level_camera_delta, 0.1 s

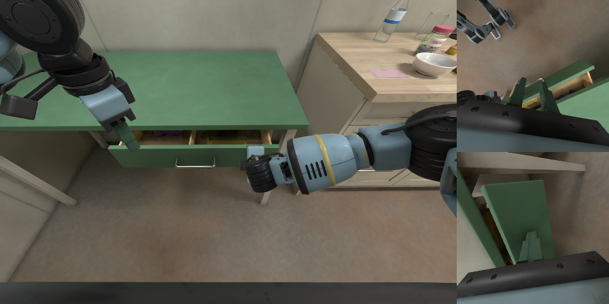R 81 498 374, 1 68 73, 1 73 -68, 0. L -205 258 240, 1 100 -1, -72 1 70, 28. Base. Head 0 51. Camera 1246, 0 78 63, 100 0 0

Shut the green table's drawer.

R500500533505500500500 L500500500 B500500500
